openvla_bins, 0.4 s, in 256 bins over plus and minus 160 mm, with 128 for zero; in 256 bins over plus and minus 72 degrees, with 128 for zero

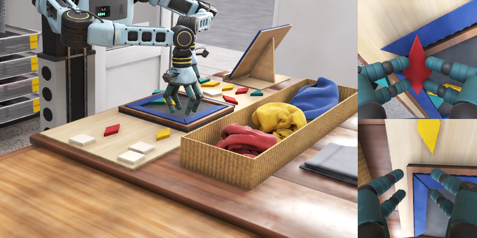R 14 -33 1611, 3 96 29, -82 -14 56, 39, tips 19 -28 131, 19 28 131, -19 28 131, -19 -28 131. L 23 -128 1925, -5 94 34, 45 32 -83, 18, tips 19 17 109, 19 -17 109, -19 -17 109, -19 17 109. Base. Camera 594, 5 -94 -34

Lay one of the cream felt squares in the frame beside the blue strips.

76 158 55 131 127 132 89 128 128 128 128 128 128 128 128 128 128 128 128 93 151 68 126 166 141 8 128 127 127 128 129 127 128 129 127 128 127 128 128 128 128
